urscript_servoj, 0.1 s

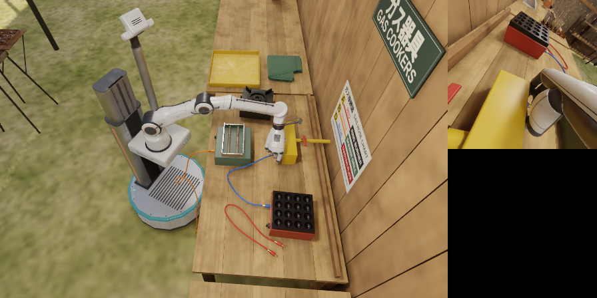R joints -27 58 44 -60 99 81, 779 244 851, 6 15 -99, 23 -96 -14, 0, tips 21 53 153, 25 84 156, 9 64 89, -14 61 79, -31 59 72. Torso joints 423. Base. Camera 984 -760 2212, -31 52 -80, 88 48 -2
servoj([-0.4663, 1.0051, 0.7685, -1.0467, 1.7209, 1.4059])
rq_move(255)
set_thumb([0.021, 0.053, 0.153])
set_index([0.025, 0.084, 0.156])
set_middle([0.009, 0.064, 0.089])
set_ring([-0.014, 0.061, 0.079])
set_little([-0.031, 0.059, 0.072])
set_torso([0.423])
set_base([0.000, 0.000, 0.0000])

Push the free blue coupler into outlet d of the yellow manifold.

servoj([-0.4681, 1.0232, 0.7359, -1.0539, 1.7426, 1.3892])
rq_move(254)
set_thumb([0.026, 0.067, 0.146])
set_index([0.028, 0.066, 0.147])
set_ring([-0.014, 0.060, 0.080])
set_little([-0.030, 0.059, 0.073])
set_base([0.000, 0.000, -0.0002])
